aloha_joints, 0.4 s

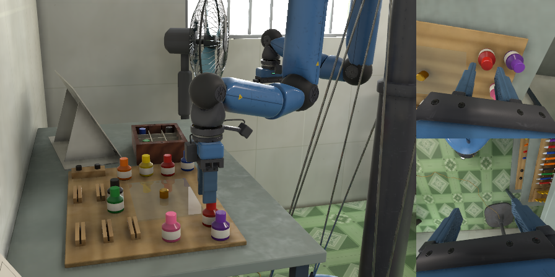R joints 0 -6 117 0 -111 33, 390 -216 120, 0 0 -100, 54 84 0, 94. L joints 79 -4 109 0 -105 -32, 141 538 85, 0 0 -100, -74 68 0, 37. Torso joints 765. Base. Camera -396 1317 496, 54 -79 -29, -82 -57 1
[1.382, -0.069, 1.894, -0.003, -1.828, -0.557, 0.40, 0.002, -0.102, 2.039, 0.001, -1.934, 0.569, 1.00, 0.765, 0.000, 0.000, 0.000]

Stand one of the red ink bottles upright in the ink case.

[1.384, -0.071, 1.847, -0.003, -1.778, -0.559, 0.40, 0.003, -0.102, 2.039, 0.001, -1.934, 0.569, 1.00, 0.765, 0.000, 0.000, 0.000]
